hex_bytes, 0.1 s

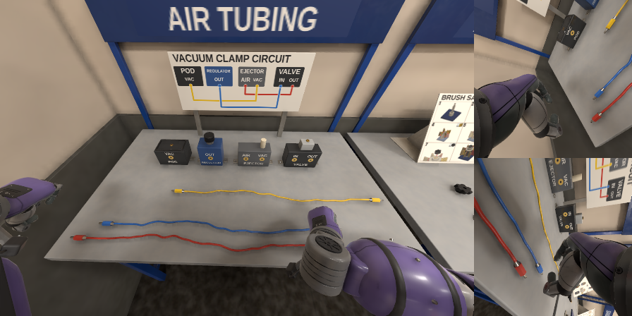R 270 474 173, 69 73 2, -3 0 100, 16, tips 17 25 105, 17 68 107, 6 44 74, -10 40 66. L -475 363 179, -53 85 1, -3 0 -100, 15, tips 17 -26 106, 17 -68 107, 6 -44 74, -10 -40 66. Base. Head 2 45. Camera 542, 0 71 70, 100 0 0

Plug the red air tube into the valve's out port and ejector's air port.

8467D782281C7EA820D158008008008008008008008008008008008008668048F68007A17FAD2880080080080E7FE805800800800800800800800800800800800
